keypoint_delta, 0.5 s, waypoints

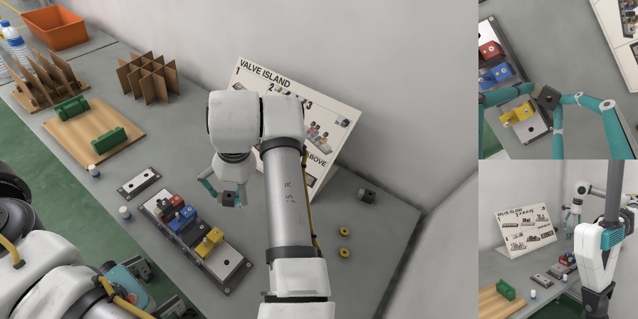R 4 546 362, 3 98 17, 99 0 -14, 29, tips 0 -49 200, 6 3 200, -6 3 200. Base. Camera 696, 2 75 66, 100 -2 0

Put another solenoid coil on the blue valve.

R429499507492499473455500519t500513499i495490497m505491497 B500500500
